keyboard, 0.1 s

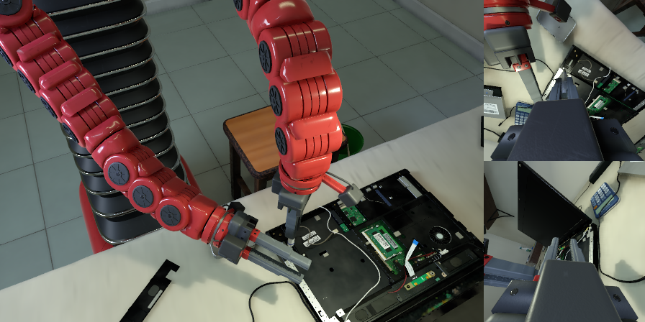R 92 652 327, 88 16 -44, -31 91 -29, 24. L 86 641 402, 0 100 -1, 45 1 89, 10. Camera 763, -1 75 66, 100 1 0

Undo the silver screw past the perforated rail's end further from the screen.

L> f2 q11 x10
